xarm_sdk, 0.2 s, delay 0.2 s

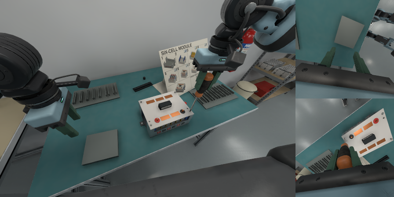R 425 -249 250, -2 -1 -100, 15 99 -1, 29. L 371 195 192, -1 0 -100, -98 -21 1, 52. Base. Head -9 47. Camera 185 -12 477, 67 -10 -73, -15 -99 0
right.set_servo_cartesian([425.4, -249.4, 249.5, -179.4, -1.2, 171.5])
right.set_gripper_position(223)
left.set_servo_cartesian([370.9, 195.1, 192.2, 179.5, 0.2, -78.0])
left.set_gripper_position(404)
base.move(0.0, 0.0, 0.0)
head.move(-8.7, 47.0)

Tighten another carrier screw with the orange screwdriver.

right.set_servo_cartesian([427.8, -248.7, 244.5, -179.2, -0.2, 118.0])
right.set_gripper_position(0)
left.set_servo_cartesian([371.4, 194.6, 192.3, 179.5, 0.2, -78.0])
base.move(0.0, 0.1, 0.0)
